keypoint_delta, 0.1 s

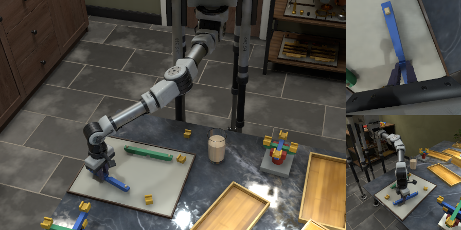R -321 1324 1115, 0 100 0, -58 0 -81, 15. Base. Camera 1358, -3 68 74, 100 4 0

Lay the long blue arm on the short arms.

R500476500496500494504500506 B500500500
